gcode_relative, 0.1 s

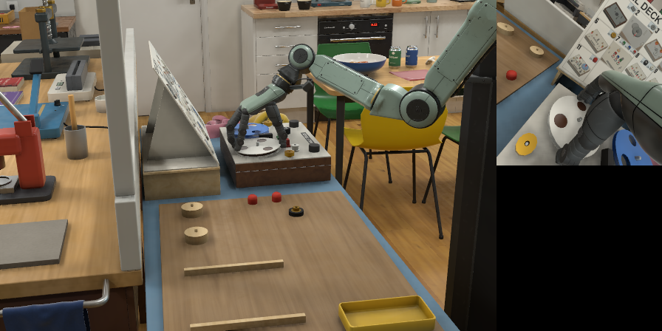R 182 -623 100, 8 -3 -100, 61 -79 8, 108, tips 23 -17 144, 27 109 153, 5 112 150, -16 112 145. Base. Camera 1725 138 656, -84 -43 -34, -45 89 -2

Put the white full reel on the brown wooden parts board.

G91 G1 X0.0 Y0.0 Z0.0 A0.0 B0.0 C0.0 S93.1
M100 (thumb) 2.1 -1.2 0.2
